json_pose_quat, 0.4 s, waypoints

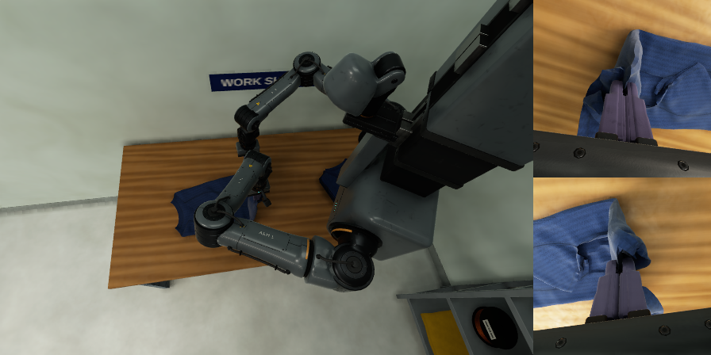R 477 -131 256, 0 0 -100, -79 -62 0, 5. L 364 15 244, 0 1 -100, 78 62 0, 3. Base. Camera 230 408 1271, 11 -43 -89, -91 -40 8
{"right": {"position": [0.477, -0.131, 0.256], "rotation": [0.002, -0.899, 0.437, -0.001], "gripper": 0.005}, "left": {"position": [0.364, 0.015, 0.244], "rotation": [0.002, -0.433, -0.901, -0.002], "gripper": 0.003}, "base": [0.000, 0.000, 0.000]}

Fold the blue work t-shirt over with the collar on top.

{"right": {"position": [0.499, -0.113, 0.275], "gripper": 0.006}, "left": {"position": [0.384, 0.032, 0.262], "rotation": [0.003, -0.433, -0.901, -0.002], "gripper": 0.000}}
